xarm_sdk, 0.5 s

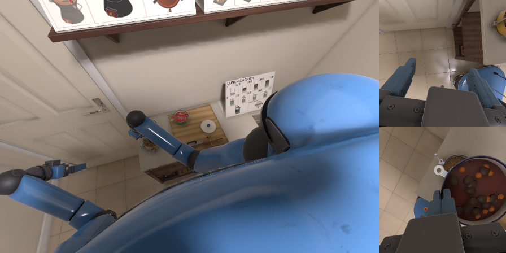R 517 49 259, 25 15 -96, 49 -87 -1, 5. L 503 394 278, 37 -20 -91, -48 -88 0, 94. Base. Camera 89 -32 935, 43 -25 -87, -49 -87 0
right.set_servo_cartesian([516.6, 48.6, 258.6, -179.5, -16.7, 29.1])
right.set_gripper_position(47)
left.set_servo_cartesian([502.6, 394.2, 277.9, 180.0, -25.2, -28.5])
left.set_gripper_position(850)
base.move(0.0, 0.0, 0.0)

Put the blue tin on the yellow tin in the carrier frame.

right.set_servo_cartesian([546.6, 68.4, 256.6, -180.0, -17.1, 29.2])
right.set_gripper_position(3)
left.set_servo_cartesian([502.2, 393.9, 278.1, 180.0, -25.2, -28.5])
base.move(0.0, -0.1, 0.0)
